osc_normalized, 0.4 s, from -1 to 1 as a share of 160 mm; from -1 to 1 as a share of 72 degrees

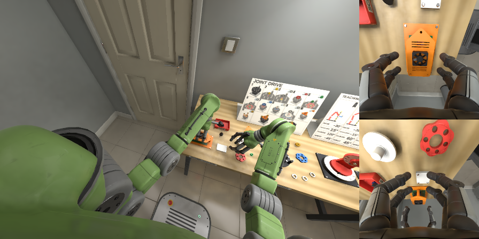R 517 -161 61, -1 46 -89, -100 -3 0, 31, tips 19 -24 147, 18 24 146, -18 23 146, -18 -23 147. L 520 37 82, 1 0 -100, -100 -4 -1, 85, tips 18 50 147, 18 -50 147, -18 -50 147, -18 50 147. Base. Camera 104 26 710, 58 22 -79, 35 -94 0

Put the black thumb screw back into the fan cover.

[0.000, 0.000, 0.000, 0.000, 0.000, 0.000, 0.50, 0.000, 0.000, 0.000, 0.000, 0.000, 0.000, 0.000, 0.000, 0.000, 0.000, 0.000, 0.000, 0.042, -0.072, 0.009, -0.065, -0.002, -0.021, -0.20, 0.000, -0.050, 0.000, 0.000, 0.035, 0.000, 0.000, 0.033, 0.000, 0.000, -0.036, 0.000, 0.000, 0.000, 0.000]
